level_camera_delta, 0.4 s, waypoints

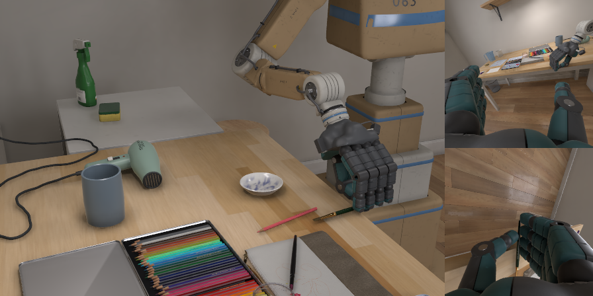R 310 574 1063, 31 77 -55, 42 -63 -65, 1, tips 0 -15 180, 43 13 183, 14 13 183, -14 13 183, -43 13 183. L 759 381 1071, -82 15 -56, -51 27 82, 156, tips 0 97 180, 43 -93 183, 14 -93 183, -14 -93 183, -43 -93 183. Camera 588, -1 39 92, 100 1 0

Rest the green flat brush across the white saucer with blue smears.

R500500500500500500506t500497500i500502500m500502500r500502500l500502500 L500500500500500500500
